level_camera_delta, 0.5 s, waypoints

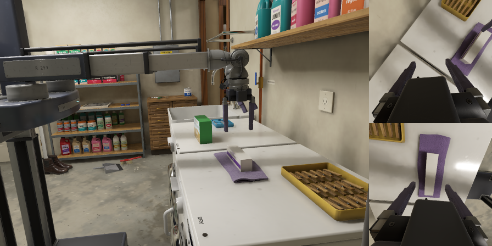R 183 221 884, 0 100 0, -99 0 -12, 80. L 275 190 1090, 36 87 -33, -68 0 -73, 80. Camera 1216, -1 22 98, 100 5 0

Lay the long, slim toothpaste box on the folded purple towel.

done
